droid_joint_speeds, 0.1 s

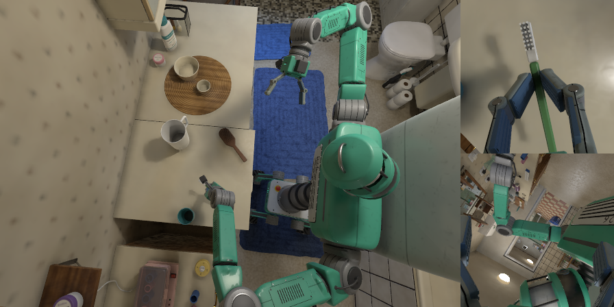R joints 164 78 54 128 -22 -59 120, 299 -230 421, 8 87 -49, -93 -12 -35, 116. L joints 116 24 55 111 82 44 66, 522 81 85, 35 -23 -91, -42 -91 6, 10. Torso joints 330. Camera 413 167 1091, 4 -25 -97, -98 -19 0

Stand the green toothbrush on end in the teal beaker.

[0.00, 0.01, 0.00, 0.00, 0.00, 0.00, 0.00, 0.00, 0.06, 0.74, 0.07, 0.31, -0.51, -0.77, -0.46, 1.00, 0.000]
